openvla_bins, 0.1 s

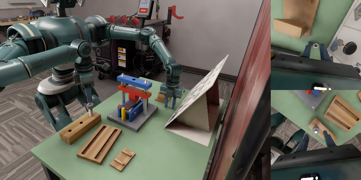R -201 27 724, -1 87 49, 38 46 -80, 50. L 183 85 899, -1 87 49, 89 22 -39, 28. Base. Camera 522, 1 -87 -49

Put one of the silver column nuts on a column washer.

128 128 128 128 128 128 115 128 128 128 128 128 128 1 128 128 128
